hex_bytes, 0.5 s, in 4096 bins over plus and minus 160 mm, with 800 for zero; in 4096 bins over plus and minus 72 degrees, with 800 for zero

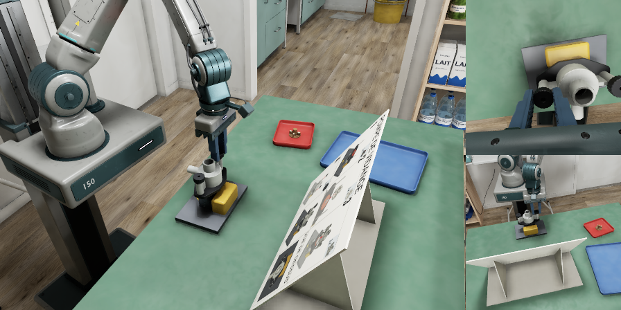R -58 539 758, 0 100 0, -49 0 -87, 25. Camera 674, -3 59 81, 100 4 0

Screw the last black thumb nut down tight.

7FA7FF8017FC7FD42BA23
